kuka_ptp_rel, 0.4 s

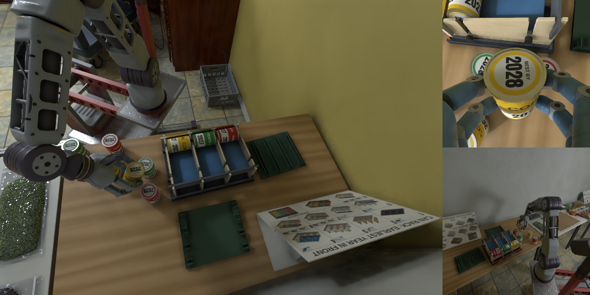R joints 77 18 106 27 73 -42, 527 -407 938, 36 33 -87, 69 -72 1, 44, tips 18 -30 146, 18 30 146, -18 30 146, -18 -30 146. Torso joints 261. Base. Camera 791 -529 1561, -6 47 -88, 93 34 12

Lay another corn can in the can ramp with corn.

PTP_REL {A1 -11.46, A2 -9.61, A3 6.00, A4 -11.18, A5 -10.43, A6 18.28}
GRIP(29.0)
